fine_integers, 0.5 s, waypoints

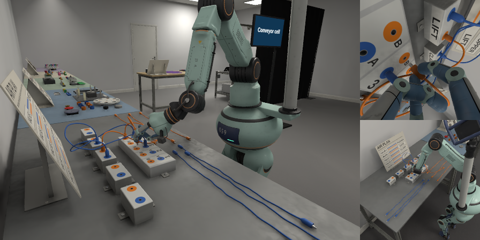R 541 1 83, 57 -57 -59, 38 -45 81, 18, tips 0 28 102, 11 -2 143, -11 -4 142. Base. Camera 827 714 390, -53 -79 -30, -83 55 1
54076,110,8327,20880,8112,4608,1814,0,2848,10229,1133,-178,14288,-1069,-355,14170,0,0,0

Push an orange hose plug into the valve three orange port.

54099,71,8315,20877,8122,4612,1501,0,2837,10233,-767,-393,13205,769,-430,13194,-24,9,-1
